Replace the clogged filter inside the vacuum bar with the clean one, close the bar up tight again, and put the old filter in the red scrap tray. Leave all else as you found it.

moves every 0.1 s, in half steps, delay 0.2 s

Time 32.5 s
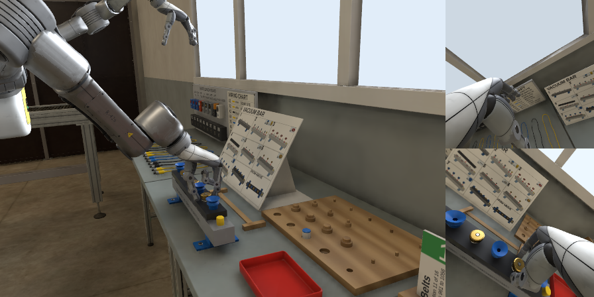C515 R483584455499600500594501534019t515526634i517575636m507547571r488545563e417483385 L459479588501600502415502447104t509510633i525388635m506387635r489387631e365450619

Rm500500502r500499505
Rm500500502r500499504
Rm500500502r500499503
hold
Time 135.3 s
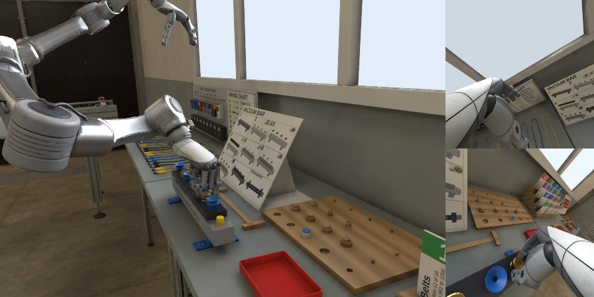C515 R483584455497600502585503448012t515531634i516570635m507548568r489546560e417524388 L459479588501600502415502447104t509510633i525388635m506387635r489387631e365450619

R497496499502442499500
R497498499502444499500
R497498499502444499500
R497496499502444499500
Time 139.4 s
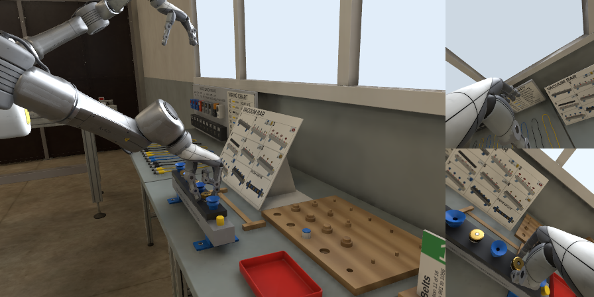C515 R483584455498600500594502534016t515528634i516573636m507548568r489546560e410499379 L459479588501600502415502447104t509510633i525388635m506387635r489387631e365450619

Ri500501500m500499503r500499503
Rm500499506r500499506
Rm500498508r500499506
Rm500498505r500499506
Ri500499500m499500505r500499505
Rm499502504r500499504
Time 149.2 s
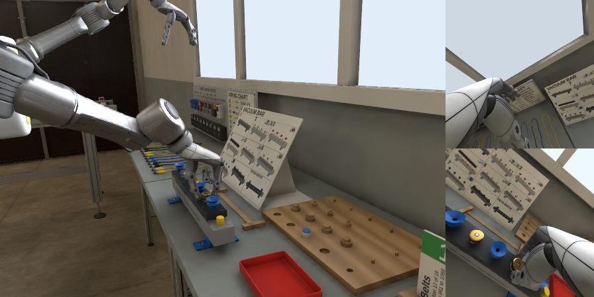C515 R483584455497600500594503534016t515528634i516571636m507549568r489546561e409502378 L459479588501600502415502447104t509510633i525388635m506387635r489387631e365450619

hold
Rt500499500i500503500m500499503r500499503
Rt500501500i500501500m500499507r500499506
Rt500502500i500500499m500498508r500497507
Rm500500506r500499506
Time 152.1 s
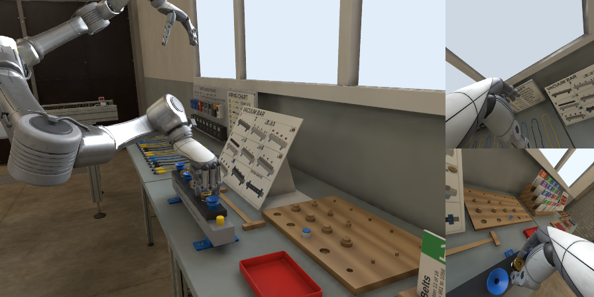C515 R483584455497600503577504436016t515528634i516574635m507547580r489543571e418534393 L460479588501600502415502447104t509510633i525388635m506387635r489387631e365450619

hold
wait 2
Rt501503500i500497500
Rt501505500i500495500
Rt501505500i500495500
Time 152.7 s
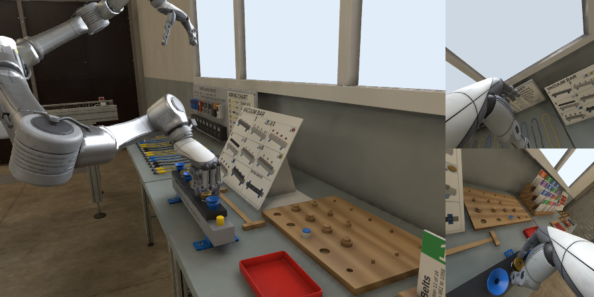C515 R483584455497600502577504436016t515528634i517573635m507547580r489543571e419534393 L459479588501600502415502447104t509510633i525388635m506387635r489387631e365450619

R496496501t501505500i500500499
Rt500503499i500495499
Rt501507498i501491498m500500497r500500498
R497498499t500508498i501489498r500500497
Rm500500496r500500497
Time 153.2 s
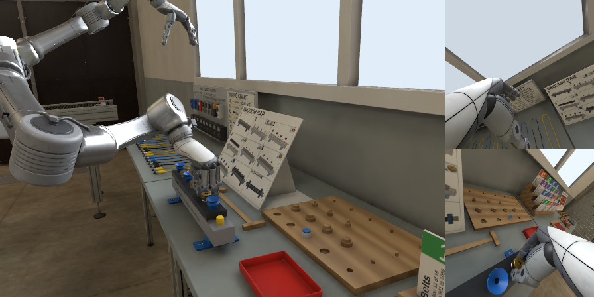C515 R483584455497600502577504436011t515532634i516572636m507547579r489543571e419534393 L459479588501600502415502447104t509510633i525388635m506387635r489387631e365450619

Rt500508498m500500497r500500497
Rt500508498m500500497r500500497
Rt500508498m500500497r500500497
hold
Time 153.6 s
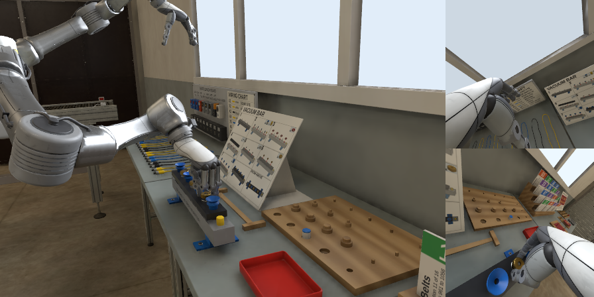C515 R483584455497600502577504436011t515532634i516571636m507547575r489544566e419534393 L459479588501600502415502447104t509510633i525388635m506387635r489387631e365450619

Rt500508498m500500497r500501497
hold
Rt500508498m500500497r500501497
hold
Rt500508498m500501498r500501498
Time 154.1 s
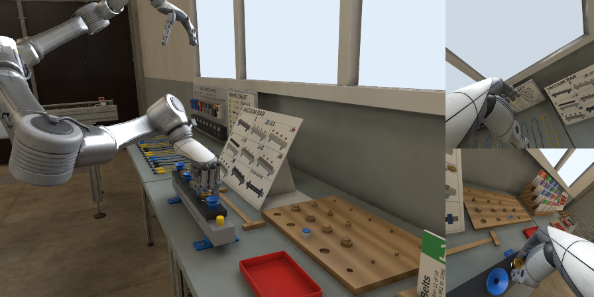C515 R483584455497600502577504436011t515532634i516571636m507547571r489544563e419534393 L459479588501600502415502447104t509510633i525388635m506387635r489387631e365450619

hold
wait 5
R496498501500490500500
R497498499500468500500
R497496499499448498500
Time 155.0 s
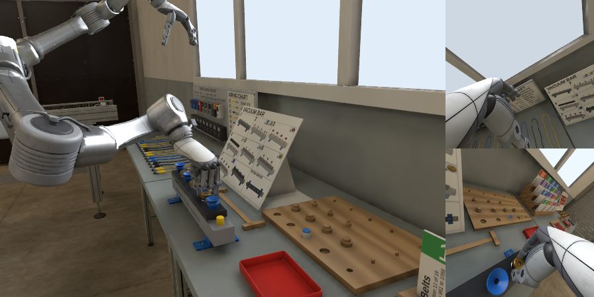C515 R483584455497600502577504436011t515532634i516571636m507548569r489546560e418534393 L459479588501600502415502447104t509510633i525388635m506387635r489387631e365450619

R497496499499438498500
R497496499502438499500
R497496499502440499500
R497496499502442499500
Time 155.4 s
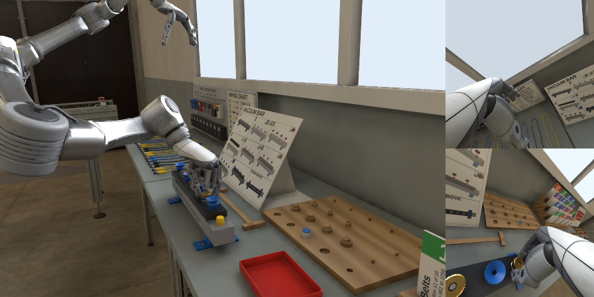C515 R483584455497600500594503467012t515532634i516571636m507548569r489546560e413524385 L459479588501600502415502447104t509510633i525388635m506387635r489387631e365450619

R497498499502442499500
R497496499502442499500
R497496499502442499500
R498496501503452498500
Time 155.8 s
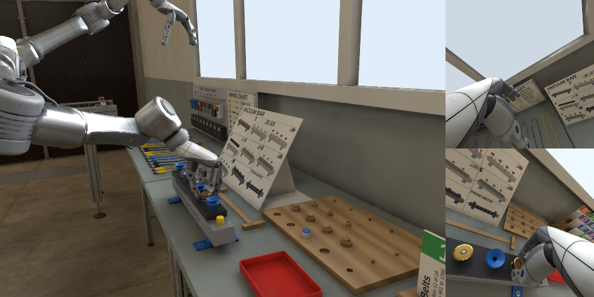C515 R483584455497600499600503508012t515532634i516571636m507548569r489546560e409513379 L459479588501600502415502447104t509510633i525388635m506387635r489387631e365450619

R498496501503474498500
R498496501502492499500
hold
hold
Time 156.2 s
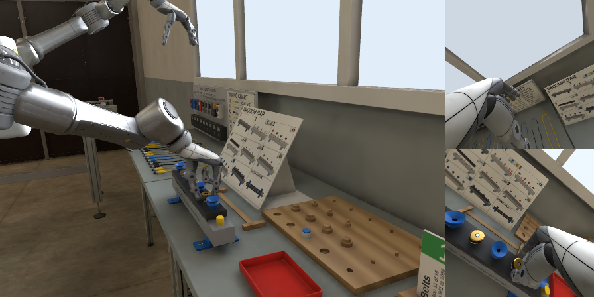C515 R483584455498600499594502534012t515531634i516570636m507548569r489546560e408506378 L459479588501600502415502447104t509510633i525388635m506387635r489387631e365450619

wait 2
R497496499
R497494499
hold
R496494501
R496492501
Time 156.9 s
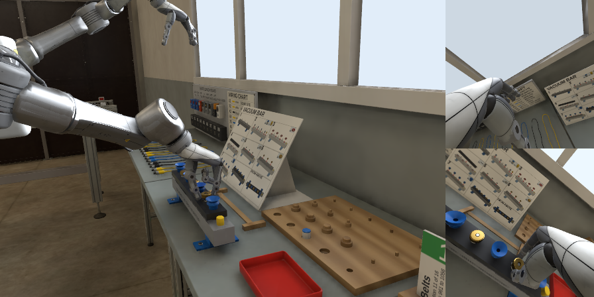C515 R483584455498600500594502534012t515531634i516570636m507548569r489546560e408506378 L459479588501600502415502447104t509510633i525388635m506387635r489387631e365450619

R497496499t501510498m500501499r500501500
hold
Rt501509498
hold
hold
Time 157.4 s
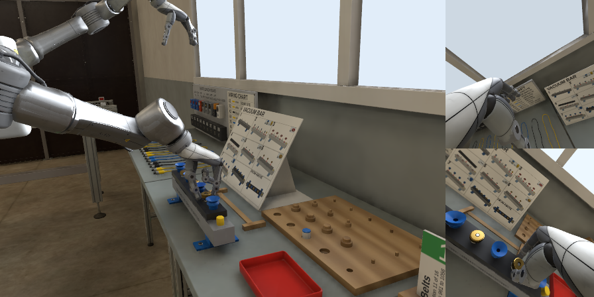C515 R483583455498600500594502534012t515531634i516570636m507549568r489546560e408506378 L459479588501600502415502447104t509510633i525388635m506387635r489387631e365450619

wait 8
R497498502
hold
hold
R497498499
hold
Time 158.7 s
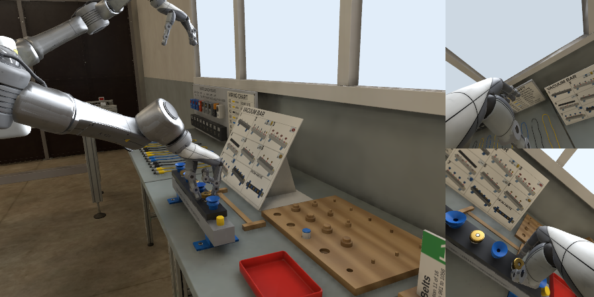C515 R483584455498600500594502534012t515531634i516570636m507549568r489546560e408506378 L459479588501600502415502447104t509510633i525388635m506387635r489387631e365450619

hold
Rt500506499i501494499
Rt500501500i500499500
Rt500499500i500501500
hold
Rt500499500i500501500
Ri500501500
Rt500498500i500503500
Rt500498500i500502500
hold
Rm500499505r500498505
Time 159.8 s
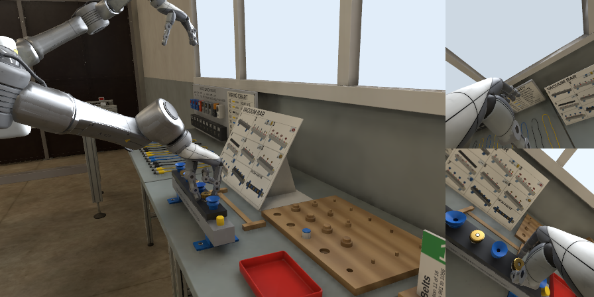C515 R483584455498600500594502534017t515528635i516574636m507549568r489546560e408506378 L459479588501600502415502447104t509510633i525388635m506387635r489387631e365450619

Ri500499500m500498508r500499506
Rt500501500m500498508r500499506
Rm500501504r500499506
Rm500501504
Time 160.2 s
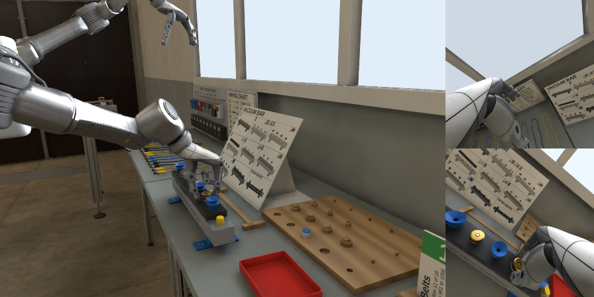C515 R483584455498600500594502534017t515527635i516574636m507547575r489545566e408506378 L459479588501600502415502447104t509510633i525388635m506387635r489387631e365450619

Rm500500502r500499503
Rm500499504
Rm500500502r500500501
hold
hold
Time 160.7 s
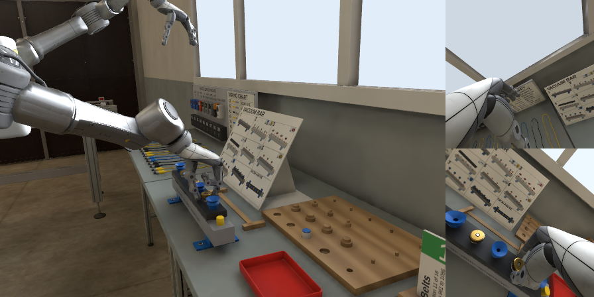C515 R483584455498600500594502534016t515528635i516574636m507547580r489544571e408506378 L459479588501600502415502447104t509510633i525388635m506387635r489387631e365450619

hold
Rt500499499i500500499
Rt499496499i500504499
Rt499492500i500508500
Rt498490500i500510500
Rt498489500i500511500
Rt498489500i500511500
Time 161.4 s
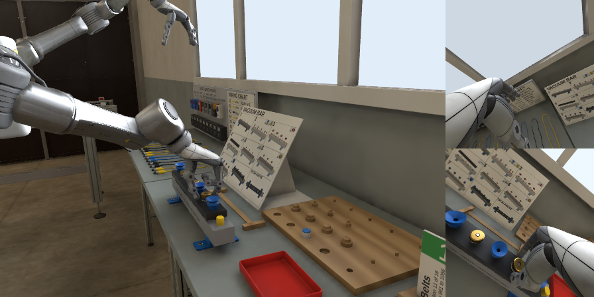C515 R483584455498600500594502534024t514523634i516579635m507547580r489544571e408506378 L459479588501600502415502447104t509510633i525388635m506387635r489387631e365450619

Rt498489500i500511500
Rt498489500i500511500
Rt498489499i500511500
Rt498489499i500511500
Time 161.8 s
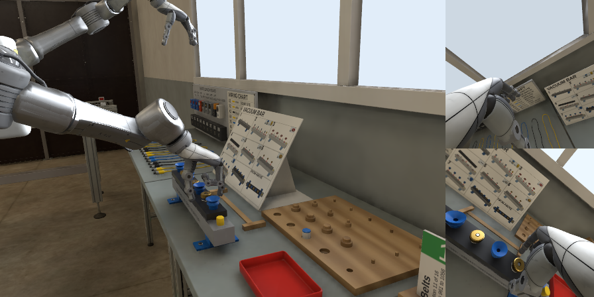C515 R483584455498600500594502534045t512509634i516593635m507547580r489544571e408506378 L459479588501600502415502447104t509510633i525388635m506387635r489387631e365450619

Rt498489500i500510500
Rt498489499i500510499
hold
hold
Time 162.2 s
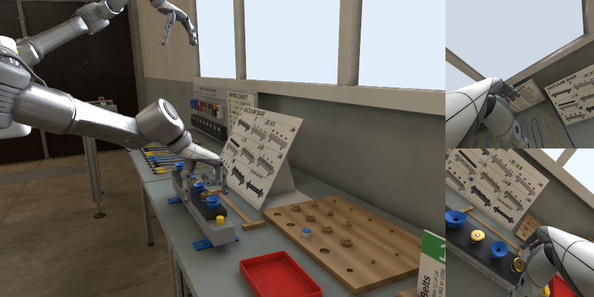C515 R483584455498600500594502534067t509494634i516608635m507547580r489544571e408506378 L459479588501600502415502447104t509510633i525388635m506387635r489387631e365450619

hold
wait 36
R496496501
R493496500
R491498497
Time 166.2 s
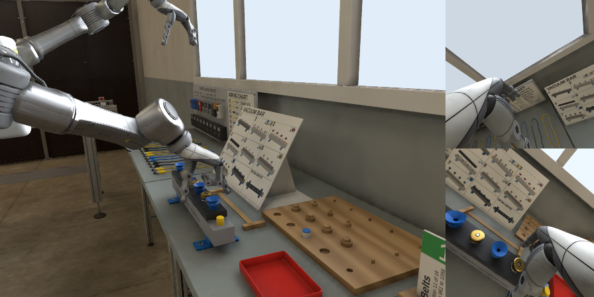C515 R483584455498600500594502534073t509490633i516611635m507547580r489544571e408506378 L459479588501600502415502447104t509510633i525388635m506387635r489387631e365450619

R489498495
R488496496
R486496497
R485498496
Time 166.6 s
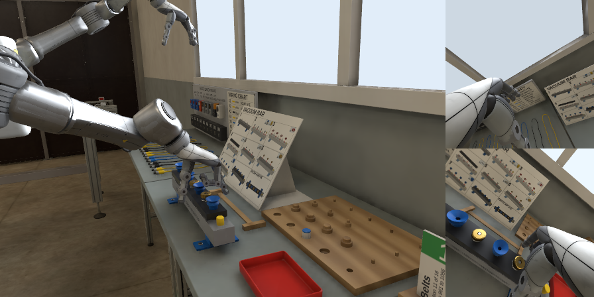C515 R481584455498600500594502534073t509490633i516611635m507547580r489544571e407505377 L459479588501600502415502447104t509510633i525388635m506387635r489387631e365450619

R484498494499500498500
R484498494
R484498494
R484498494502500499500
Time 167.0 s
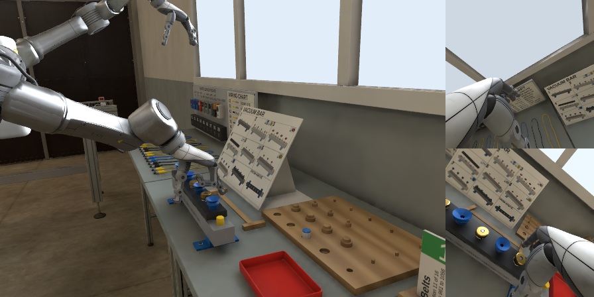C515 R479584454498600499594502534073t509490633i516611635m507547580r489544571e405505376 L459479588501600502415502447104t509510633i525388635m506387635r489387631e365450619

R482498495
R482498495
R485496496
R488498496
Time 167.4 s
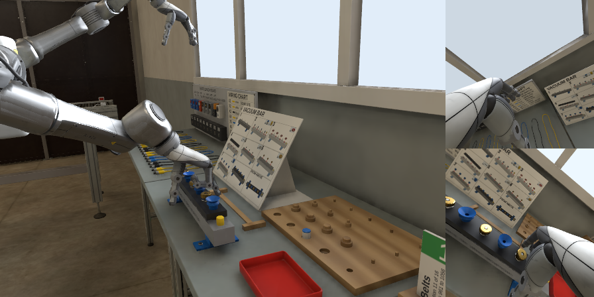C515 R476584452499600500594501534073t509490633i516611635m507547580r489544571e402505374 L459479588501600502415502447104t509510633i525388635m506387635r489387631e365450619

R489498498
R492498498
hold
hold
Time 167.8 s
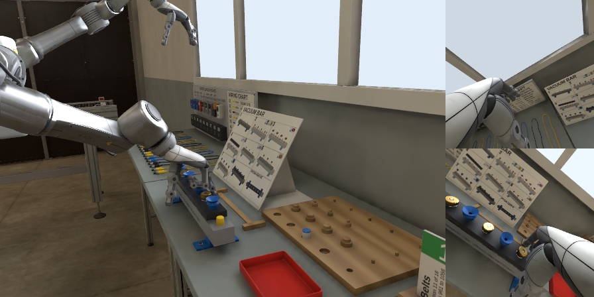C515 R474584452499600500594501534074t509490633i516611634m507547580r489544571e401505374 L459479588501600502415502447104t509510633i525388635m506387635r489387631e365450619

R492498506
R486496512
R483496514
R482496512
R482498510
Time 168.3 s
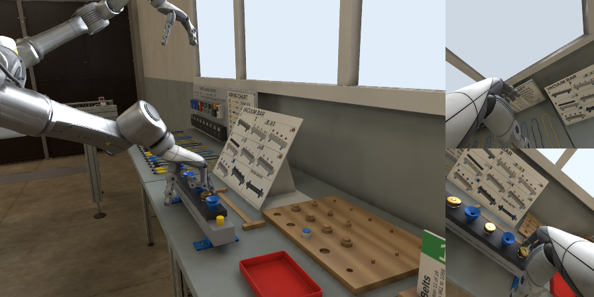C515 R473584453499600500594501534074t509490633i516612634m507547580r489544571e401506374 L459479588501600502415502447104t509510633i525388635m506387635r489387631e365450619

R480498506
R481498504
R481496501
R481496496
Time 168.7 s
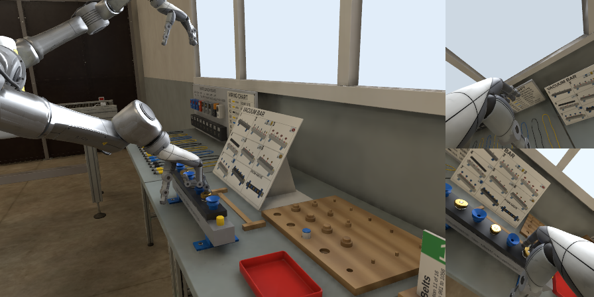C515 R470584455499600500594501534073t509490633i516611635m507547580r489544571e399507373 L459479588501600502415502447104t509510633i525388635m506387635r489387631e365450619

R481496494
R482498491500502500500
R486498490
R486498487
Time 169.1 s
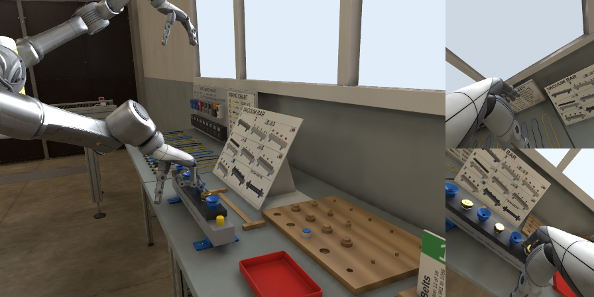C515 R466583454499600500594501534073t509490633i516611635m507547580r489544571e397507372 L459479588501600502415502447104t509510633i525388635m506387635r489387631e365450619

R488496486
R490498482e488486494
R493498483
R496498481
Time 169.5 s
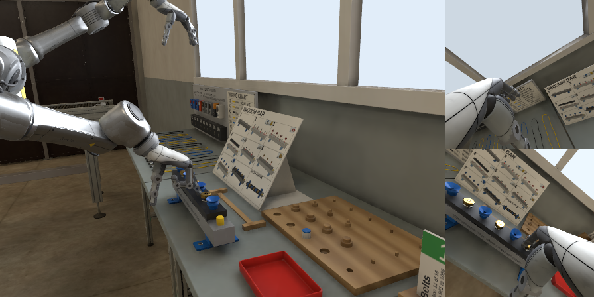C515 R464583452499600500594501534074t509490633i517611635m507547580r489544571e393506370 L459479588501600502415502447104t509510633i525388635m506387635r489387631e365450619

R499498481i497502499
R505500482
R507500483i497502499
R510500486
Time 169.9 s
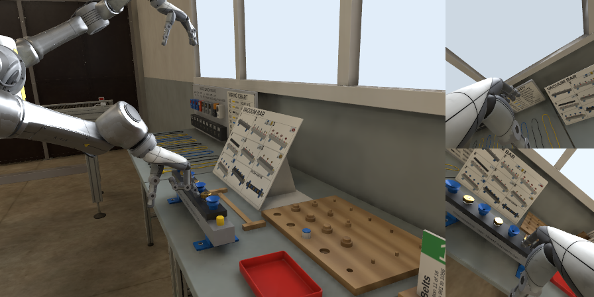C515 R464583448499600500594501534074t509490633i518611635m507547580r489544571e391504369 L459479588501600502415502447104t509510633i525388635m506387635r489387631e365450619

R512498489i498503499
R514498493
R515496494i500504498
R513496498i501504499
